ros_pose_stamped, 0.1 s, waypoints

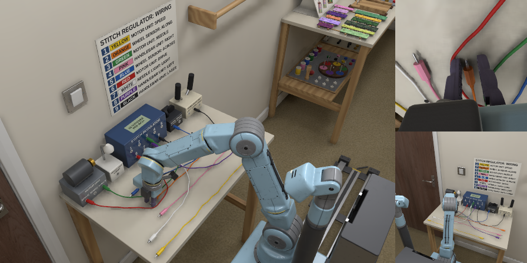R 479 205 865, 1 14 -99, 100 -3 1, 20. Base. Camera -134 749 1939, 44 -59 -67, -80 -59 -1
pose: {position: {x: 0.4786, y: 0.2055, z: 0.8649}, orientation: {x: -0.715, y: -0.695, z: -0.053, w: 0.048}}
gripper: {position: 0.0205}
base: {forward: 0.0000, left: 0.0000, turn_left: 0.000}

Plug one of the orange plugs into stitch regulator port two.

pose: {position: {x: 0.4777, y: 0.1946, z: 0.8628}, orientation: {x: -0.715, y: -0.696, z: -0.051, w: 0.049}}
base: {forward: 0.0000, left: 0.0004, turn_left: 0.000}
